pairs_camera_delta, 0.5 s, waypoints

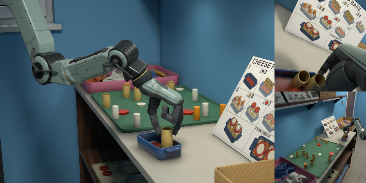R 89 114 1327, 2 97 22, 100 -1 -6, 15, tips 20 32 149, 20 79 150, 8 54 75, -14 52 67. Base. Camera 501, -2 -97 -23

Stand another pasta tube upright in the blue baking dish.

position x=+7 y=+8 z=+4 rotation rx=-0.1 ry=+0.0 rz=-0.1 grip=-15 thumb thumb_x=+1 thumb_y=+10 thumb_z=-2 index index_x=+1 index_y=-11 index_z=-3 middle middle_x=+0 middle_y=+0 middle_z=+0 ring ring_x=+0 ring_y=+0 ring_z=+0
